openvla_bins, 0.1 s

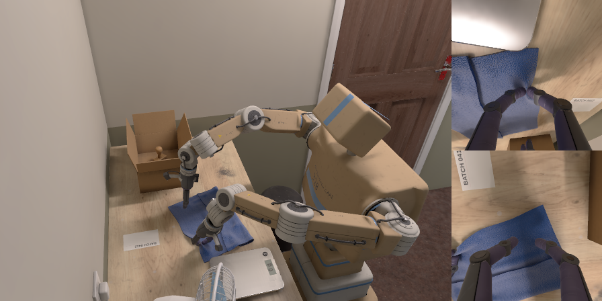R -157 194 1425, -14 81 58, -9 -59 80, 28, tips 0 -23 146, 0 22 146. L -84 326 1313, -29 60 75, -87 16 -46, 0, tips 0 8 146, 0 -9 146. Camera 1071, 1 -80 -59

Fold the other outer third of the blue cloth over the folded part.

118 127 132 126 112 124 56 128 128 128 128 128 128 128 128 128 128 128 128 0 128 128 128 128 128 128
